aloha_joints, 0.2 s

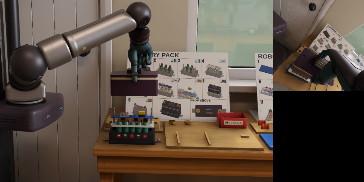R joints 61 76 113 92 -42 91 -55, 458 6 220, 1 0 -100, -14 99 0, 66, tips 14 6 125, 24 87 125, 6 88 125, -10 43 56, -22 42 50. Torso joints 568. Base. Camera 734 -1326 475, -20 96 -22, 98 20 1
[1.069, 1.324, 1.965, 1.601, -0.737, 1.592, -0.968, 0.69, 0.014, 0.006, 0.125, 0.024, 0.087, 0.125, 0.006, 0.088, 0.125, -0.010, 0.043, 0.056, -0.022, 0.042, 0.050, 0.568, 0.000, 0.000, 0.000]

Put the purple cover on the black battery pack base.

[1.094, 1.408, 1.905, 1.685, -0.798, 1.546, -1.007, 0.54, 0.016, 0.034, 0.122, 0.023, 0.073, 0.124, 0.006, 0.074, 0.123, -0.010, 0.044, 0.055, -0.021, 0.041, 0.051, 0.568, 0.000, 0.000, 0.000]
